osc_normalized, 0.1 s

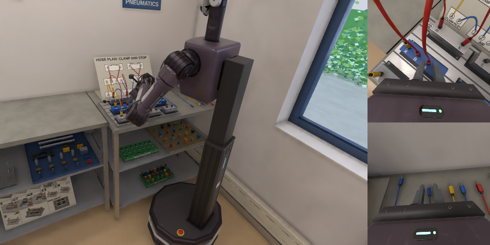R 652 -482 888, 77 -28 -58, -34 -94 0, 22. L 520 61 930, 55 15 -82, 26 -97 0, 22. Base. Camera -458 1032 1612, 43 -75 -51, -82 -56 14

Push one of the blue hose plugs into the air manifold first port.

[0.000, 0.000, 0.000, 0.000, 0.000, 0.000, 0.61, -0.036, -0.037, 0.064, -0.002, -0.014, -0.029, 0.60, 0.000, 0.000, 0.000]
